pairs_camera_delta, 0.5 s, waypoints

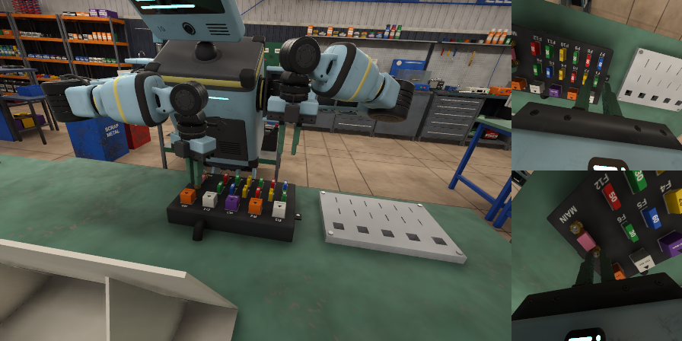R -160 23 607, -6 90 44, 84 28 -46, 12. L 79 -55 573, -5 89 45, 98 12 -13, 21. Base. Camera 371, 6 -90 -44

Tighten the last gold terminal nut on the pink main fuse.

R: position x=+0 y=-1 z=+1 rotation rx=-0.3 ry=+4.2 rz=+2.1 grip=+15 | L: position x=+0 y=+0 z=+0 grip=-1 | base forward=+0 left=+0 turn_left=+0.0
